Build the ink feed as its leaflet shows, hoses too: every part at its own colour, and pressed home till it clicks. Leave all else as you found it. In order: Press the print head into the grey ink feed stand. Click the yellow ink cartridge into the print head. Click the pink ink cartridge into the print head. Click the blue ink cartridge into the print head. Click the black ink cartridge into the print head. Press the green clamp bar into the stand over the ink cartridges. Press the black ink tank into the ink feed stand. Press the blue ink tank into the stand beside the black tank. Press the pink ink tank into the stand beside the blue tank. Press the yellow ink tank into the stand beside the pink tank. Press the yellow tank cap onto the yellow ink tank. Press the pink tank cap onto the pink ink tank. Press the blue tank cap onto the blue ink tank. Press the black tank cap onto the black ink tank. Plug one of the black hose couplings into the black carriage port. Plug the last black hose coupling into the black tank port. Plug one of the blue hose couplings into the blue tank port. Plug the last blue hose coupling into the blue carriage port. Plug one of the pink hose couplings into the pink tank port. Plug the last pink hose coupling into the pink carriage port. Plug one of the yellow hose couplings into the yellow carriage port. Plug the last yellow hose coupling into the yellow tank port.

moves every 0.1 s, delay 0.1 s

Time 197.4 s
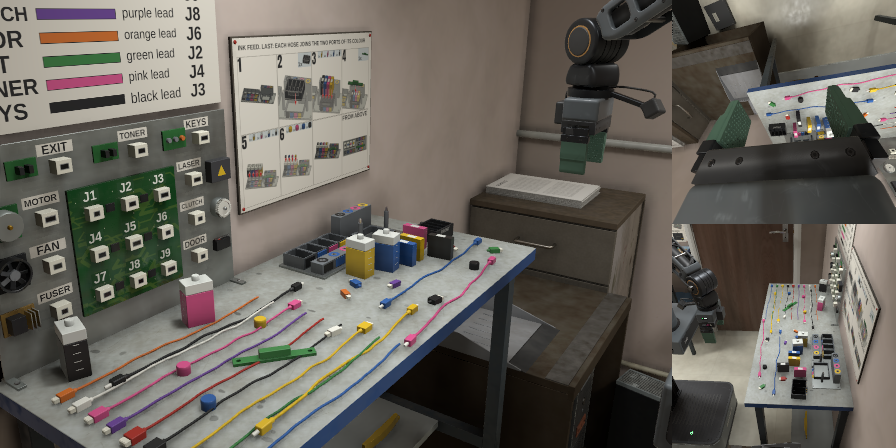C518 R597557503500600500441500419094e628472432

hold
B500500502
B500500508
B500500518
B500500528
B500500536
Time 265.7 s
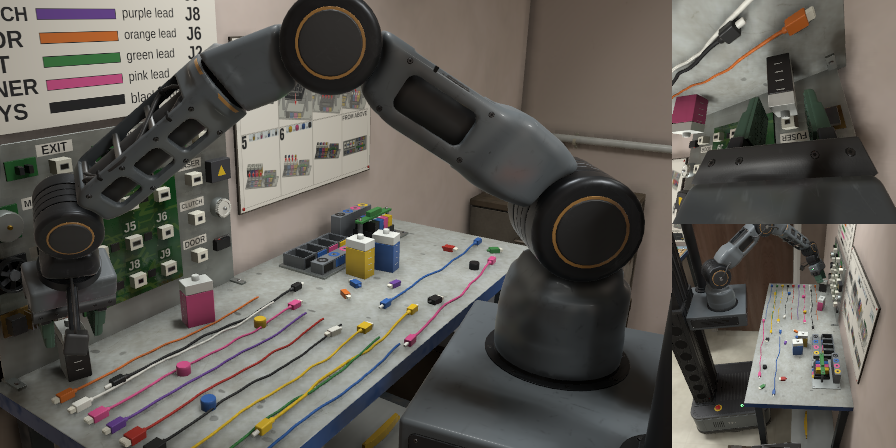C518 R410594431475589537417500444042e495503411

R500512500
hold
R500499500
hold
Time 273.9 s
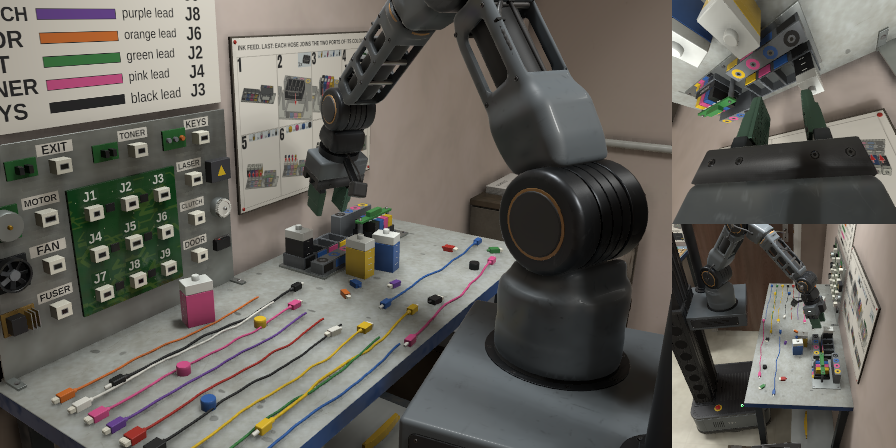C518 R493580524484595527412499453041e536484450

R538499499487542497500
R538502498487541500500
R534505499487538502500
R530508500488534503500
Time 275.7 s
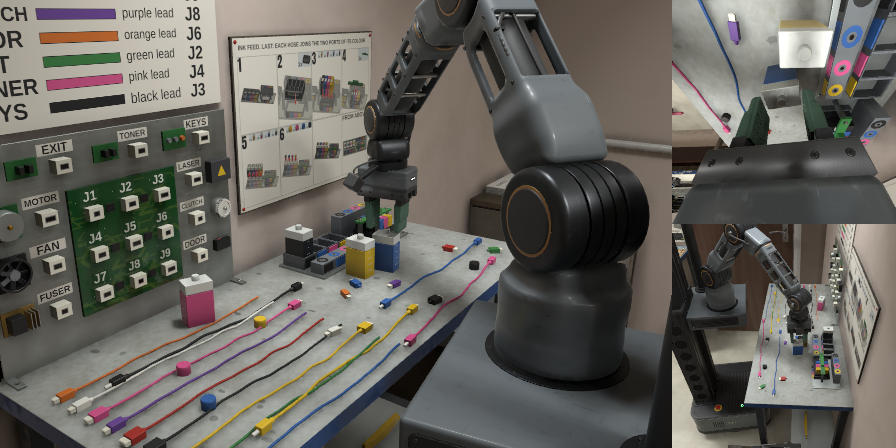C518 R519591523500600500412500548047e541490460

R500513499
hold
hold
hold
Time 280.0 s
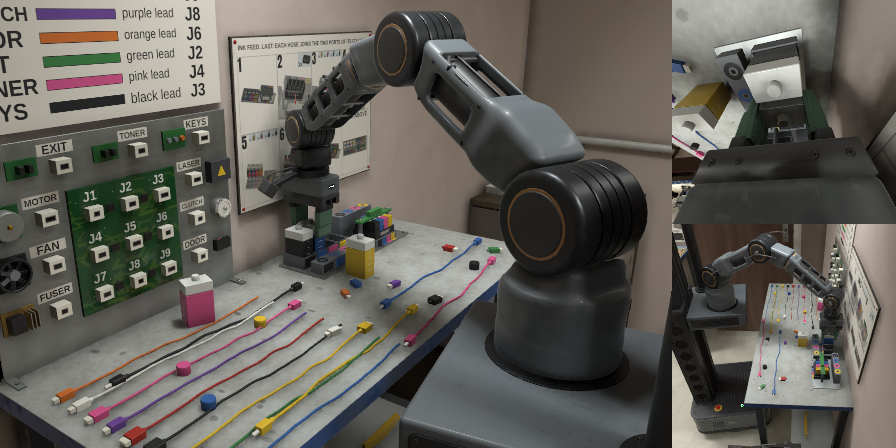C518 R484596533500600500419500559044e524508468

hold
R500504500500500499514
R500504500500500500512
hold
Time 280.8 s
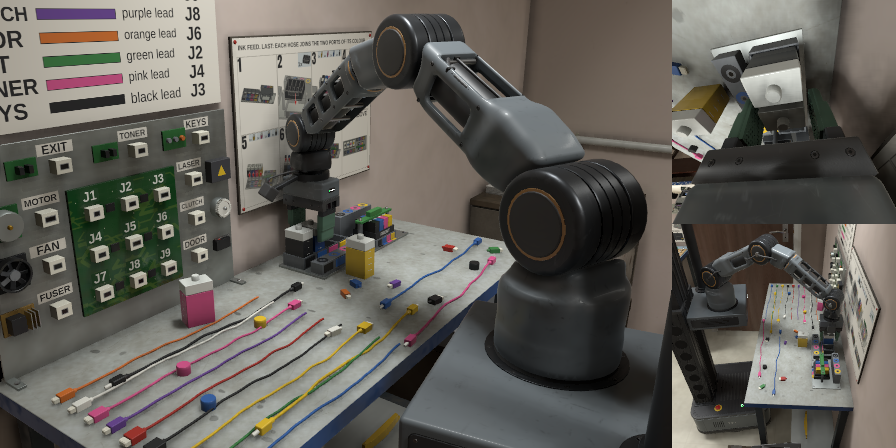C518 R484597533500600500419500559056e524509468

hold
R501486499
R500474498500499500500
R498469493501497499500
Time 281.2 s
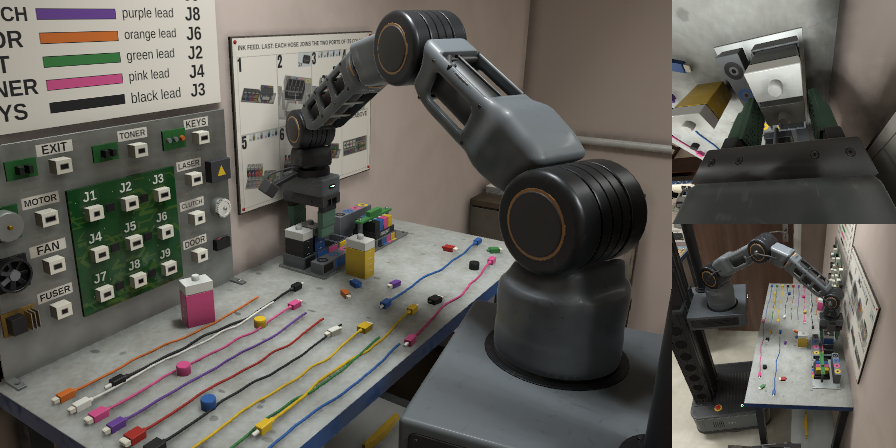C518 R484593533499600500419500559056e524508468

R495474485501494499500
R489480470502487499500
R484485456503481498500
R479488449504477498500
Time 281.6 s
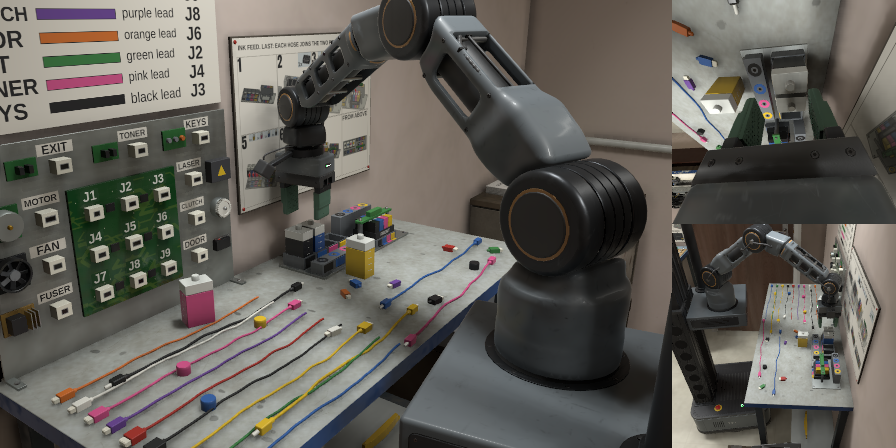C518 R481584524501600502412499547056e525499461

R476490447504475498500
R473493450505474498500
R470496451505474499500
R467497451504474500500
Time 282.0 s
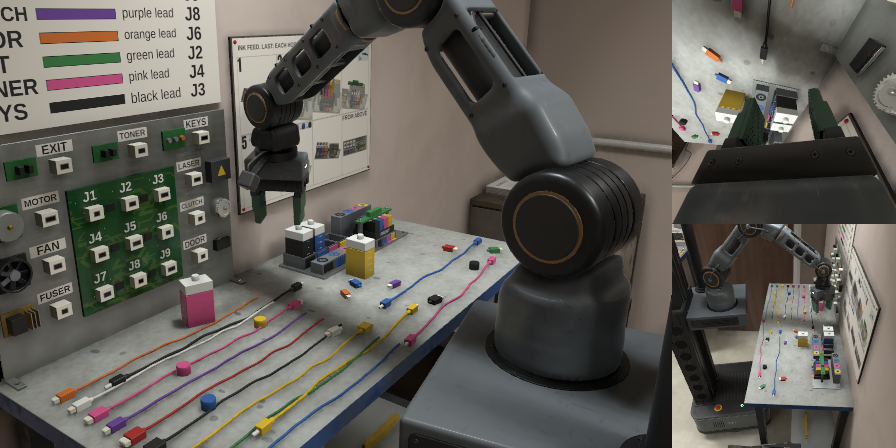C518 R470580502501599510401500512056e523489447

R466497451504474500500
R465497452505473501500
R463498453505473501500
R464501458504476502500
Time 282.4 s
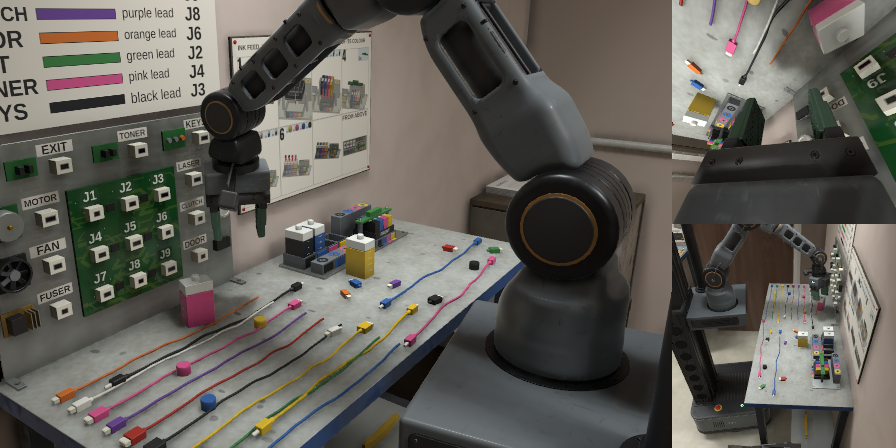C518 R456579481495598517404500473056e520485436

R466507465503479502500
R476514477502486501500
R487519488501493501500
R496515496500497501500
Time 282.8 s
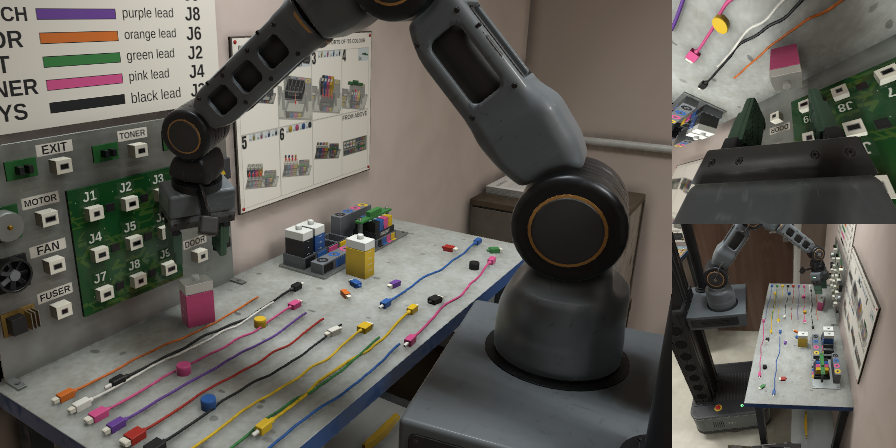C518 R443583468489597520414501449056e514487430

R500507499
hold
hold
hold
hold
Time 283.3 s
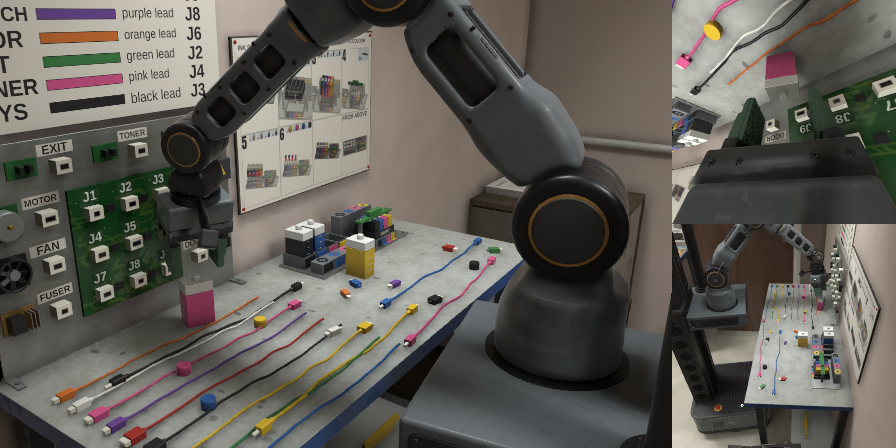C518 R443586468488597519415500448056e513488431

R499512501
R498524501
R497529501
R498524501
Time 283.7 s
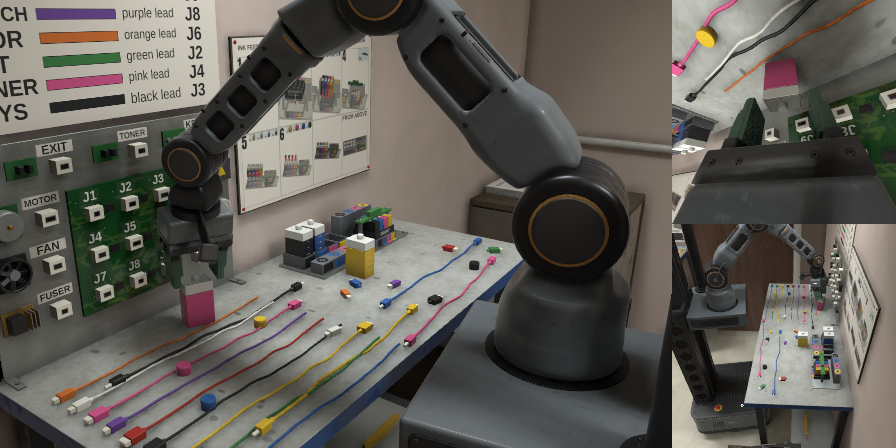C518 R442592468488597519415500448056e510490432

R500514500
hold
R500500500
hold
R500500500500500500460
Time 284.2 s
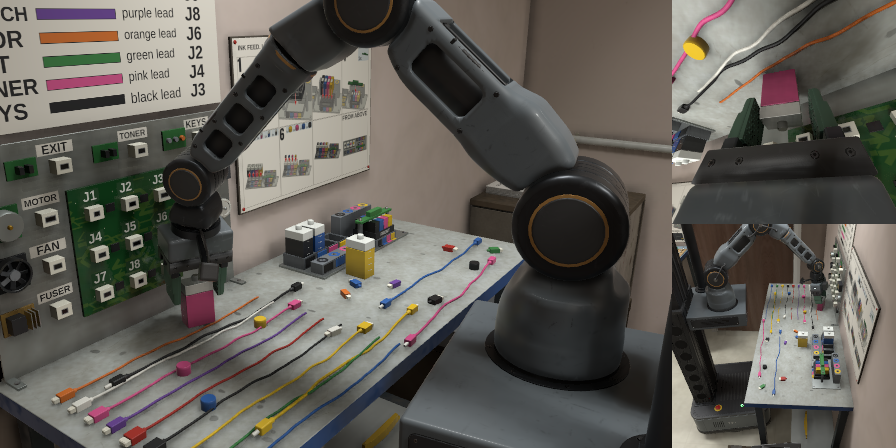C518 R442597468488597519415500448056e507494433

R500500500500500500460
R500500500500500500460
hold
hold
R500500500500500500460
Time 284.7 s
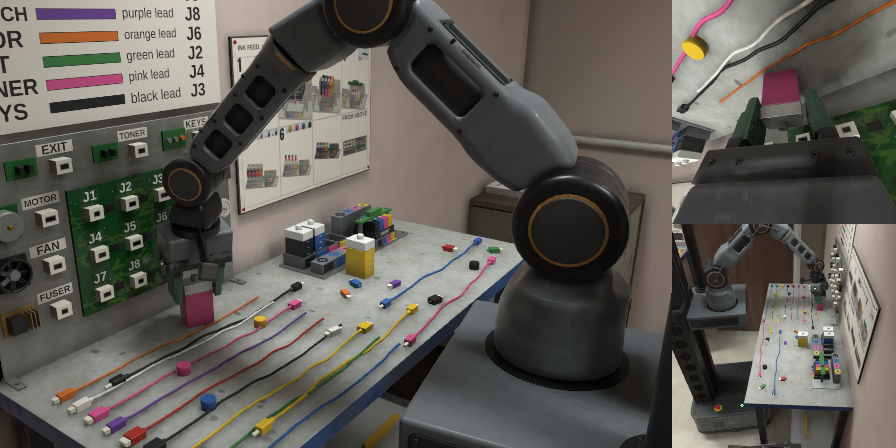C518 R442597468488597519415500448044e507494433

R500500500500500500490
R500500500500500500490
R500497500500500500490
R501485501500499500500
R502471502500498500500
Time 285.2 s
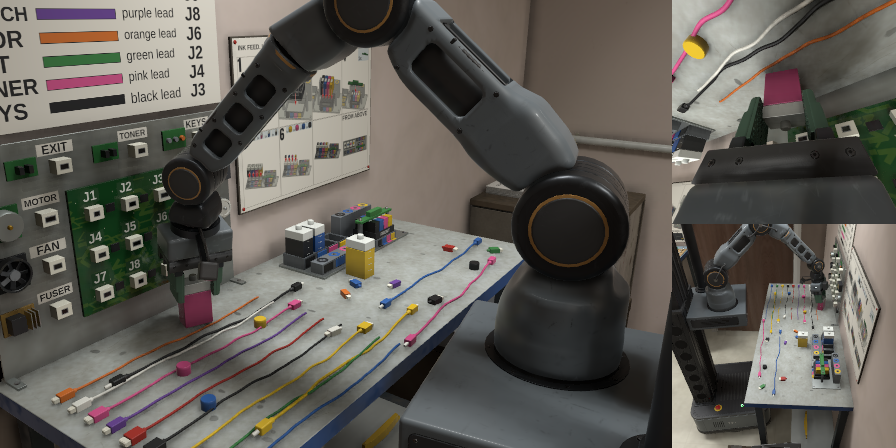C518 R442596468488597519415500448044e507494433

R506456507500494500500
R512448514500488500500
R524453525500479500500
R534466535500471500500
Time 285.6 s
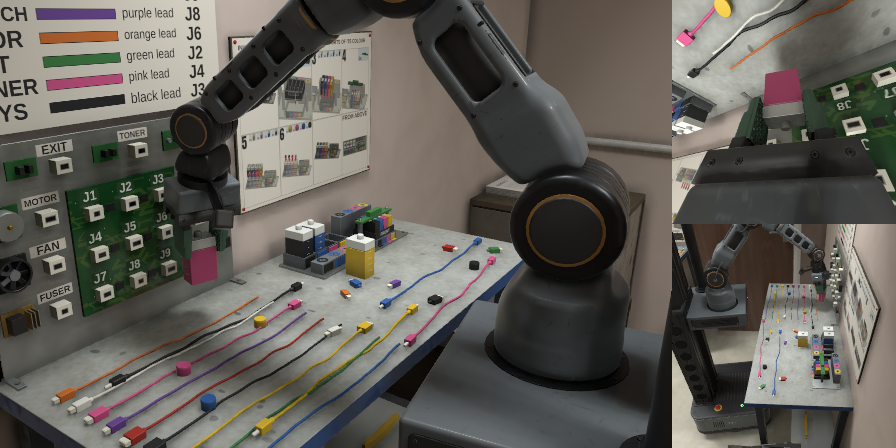C518 R446578472485597518423500437044e516486431

R536481543500465499500
R536491548500461499500
R535498549500460500500
R536501550500460500500
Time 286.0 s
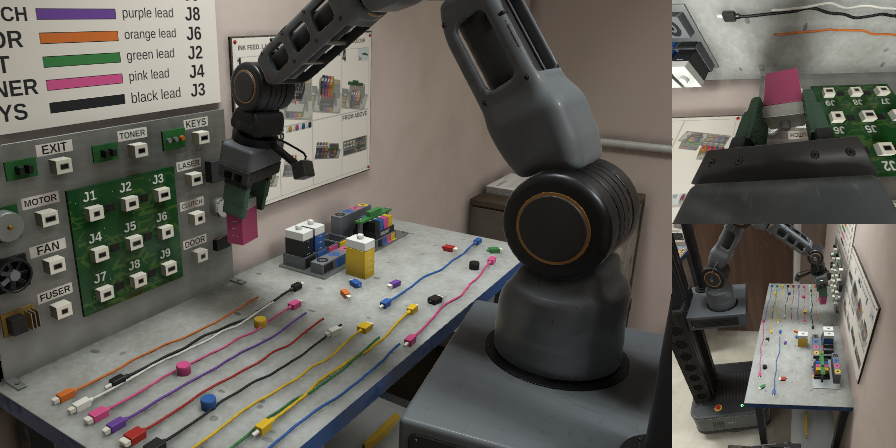C518 R461570491479597508464499407044e527481436

R534500550501460500500
R531499550501460500500
R529499550501459500500
R529501550501460500500
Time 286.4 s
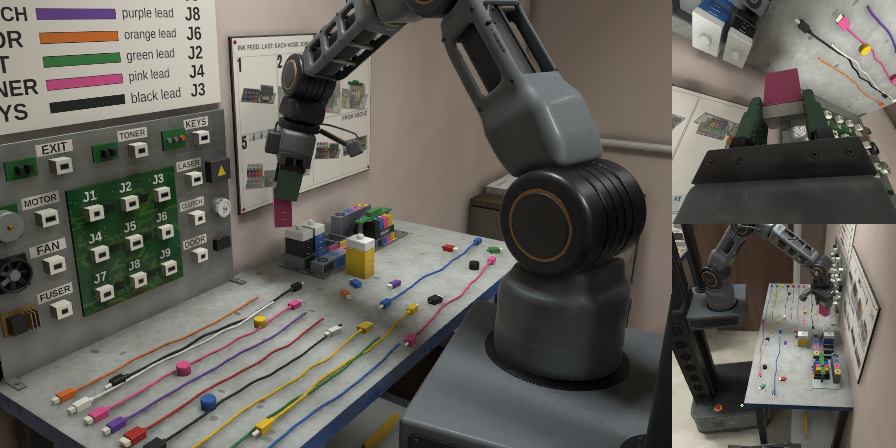C518 R475570512478597495521500402044e531486449

R527503552501461500500
R524506552500463500500
R518512545500469500500
R513517534501476500500
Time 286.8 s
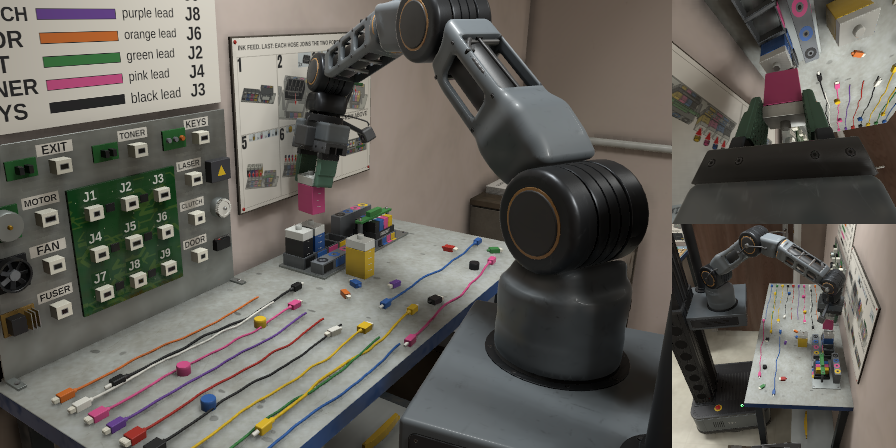C518 R486572533484597483570499428044e531500466

R507524519501486500500
R503529507
R501531500
R501527498
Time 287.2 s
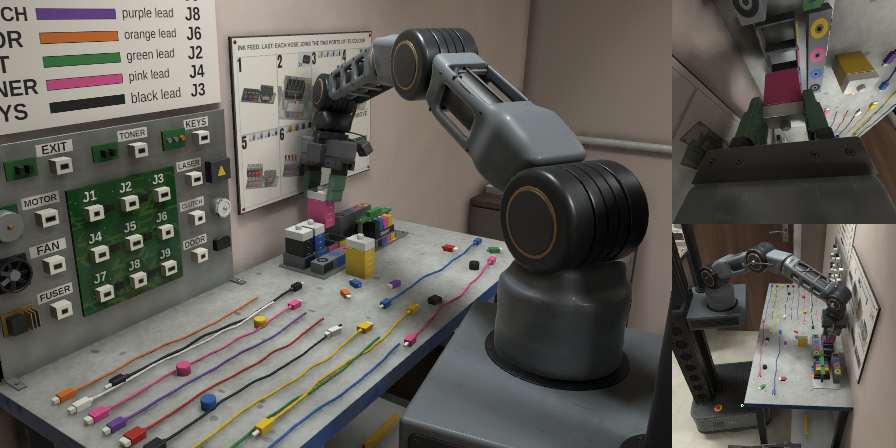C518 R489583540487597481581500441044e530513475

R501517499
R500506500
R500501500
hold
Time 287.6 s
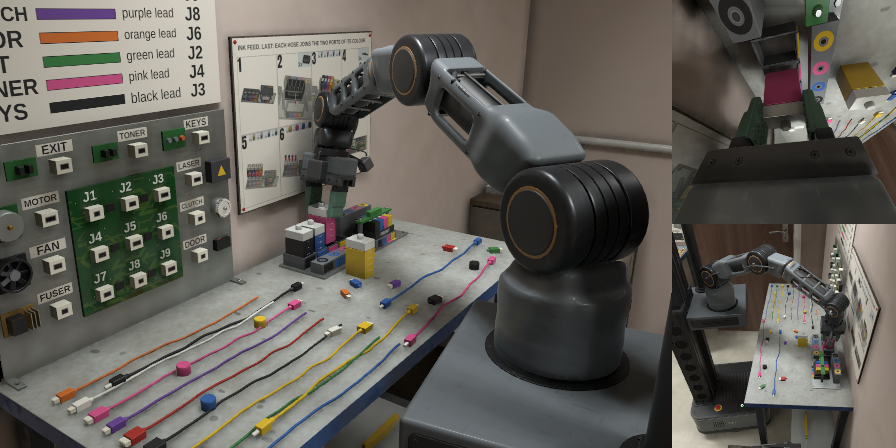C518 R490589540487597482581500441044e530515475

hold
R500499500
hold
R500500501
R500501501
R500504501
R500506500
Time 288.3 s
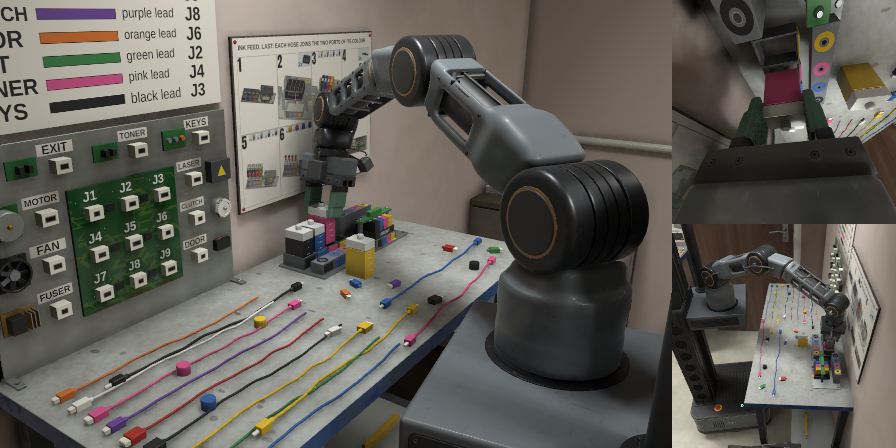C518 R490589540487597482581500441044e530516476

R500505500
hold
hold
hold
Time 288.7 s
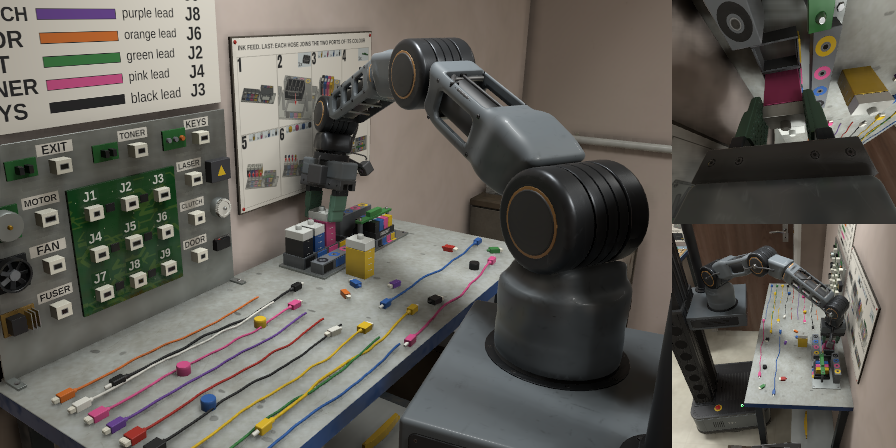C518 R490591540487597481581500441044e529517476

R499507500
R499513500
R499514500
R499510500
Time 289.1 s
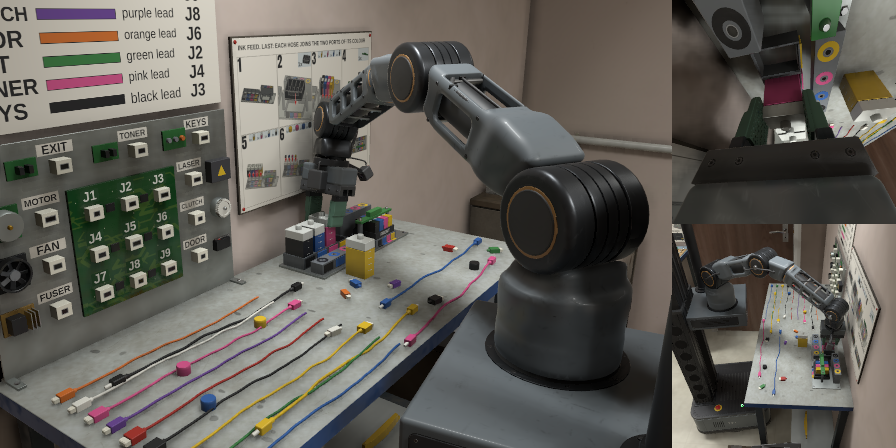C518 R490595540487597481581499441044e529518476

hold
hold
R499503500500500500514
R499503500500500500512
hold
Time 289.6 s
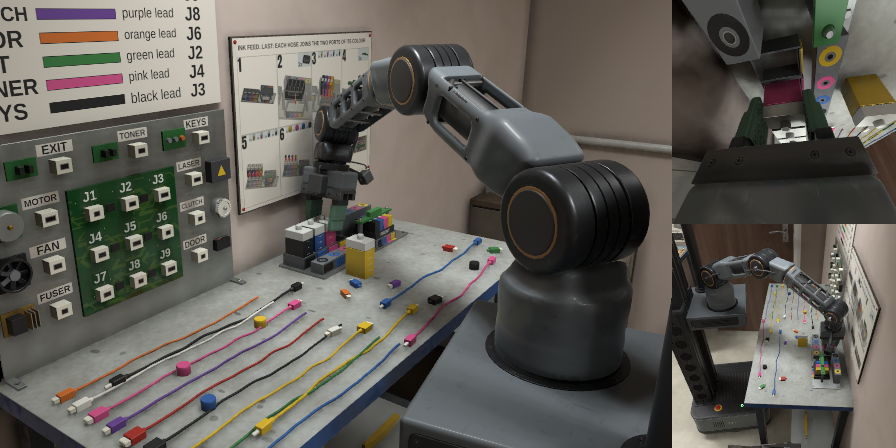C518 R490596540487597482581500441044e529519477

hold
hold
hold
hold
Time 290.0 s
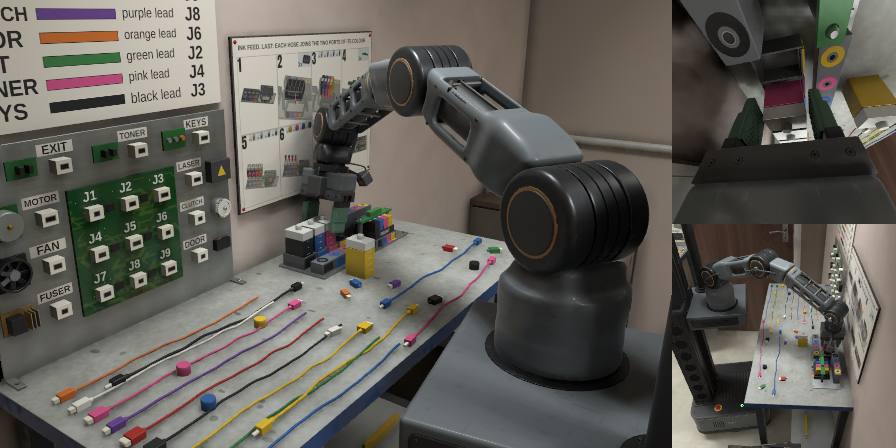C518 R489597540487597481581500441056e529519477

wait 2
R501486500
R502473500
R505465495502500499500
R509468487503500498500
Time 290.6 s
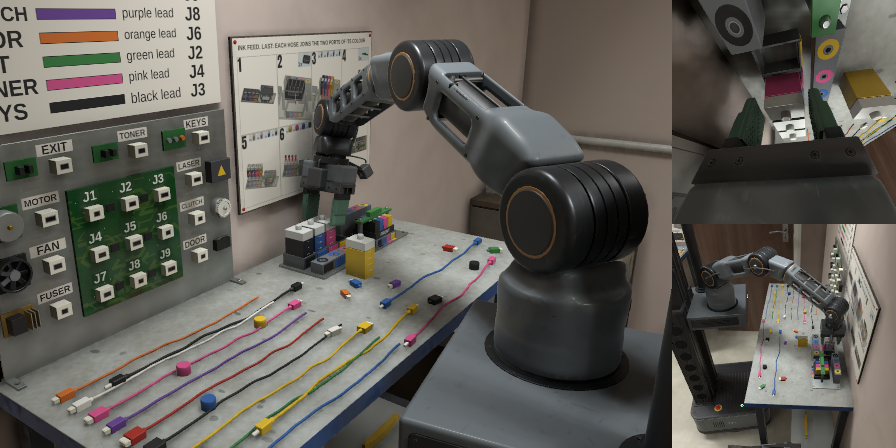C518 R490591540487597482581500441056e529516476

R517475473505501496500
R525485462507503494500
R530494456509503493500
R530501456509503493500
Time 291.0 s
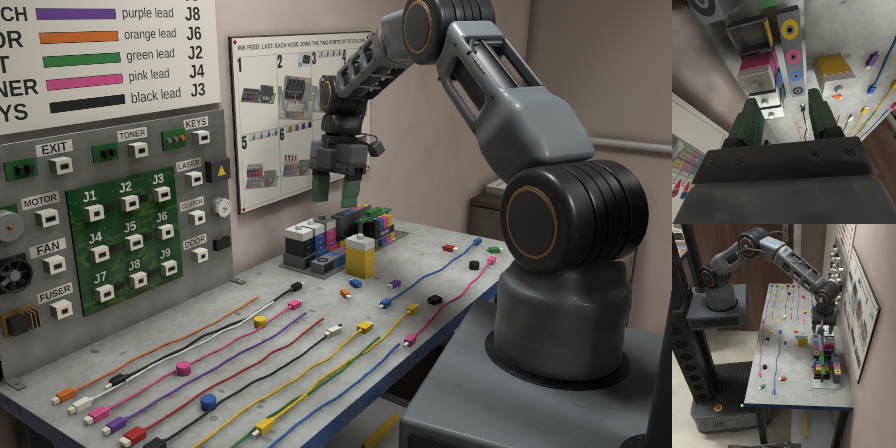C518 R497581530492599489580500440056e533498465

R524511466507502494500
R515519481504501496500
R507517493
R502509499
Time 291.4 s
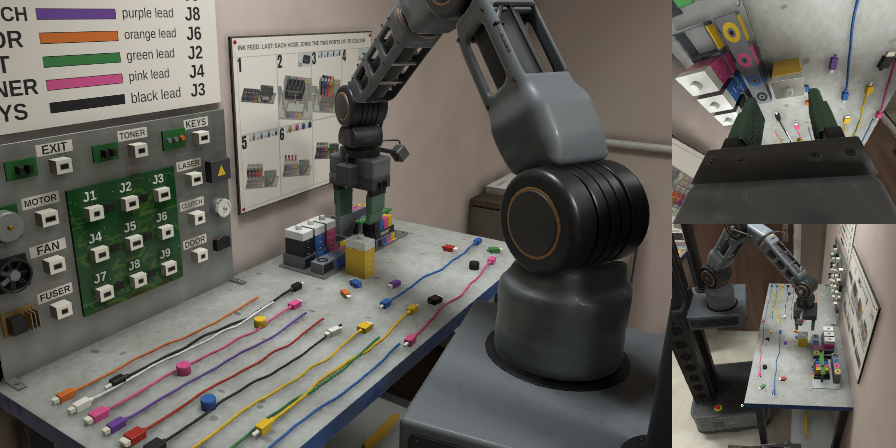C518 R506585516499600500578501437056e538487454

hold
R500501500
hold
hold
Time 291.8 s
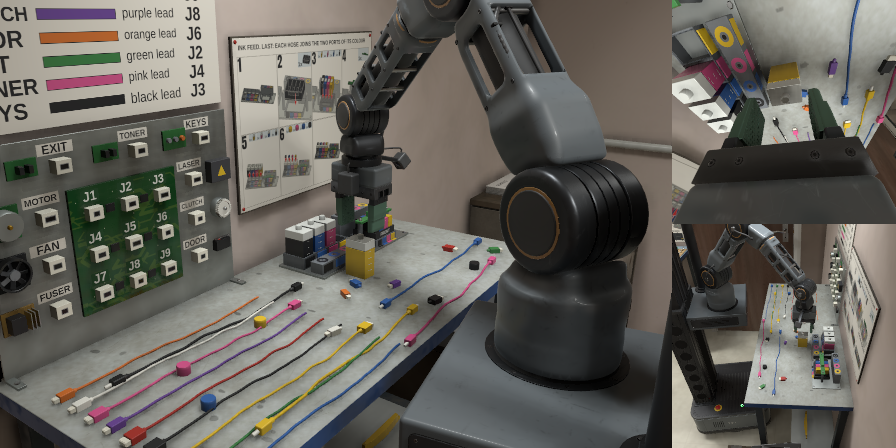C518 R507587516500600500578500437056e537487454

R501510500
R501521501
R501525501
R500522501
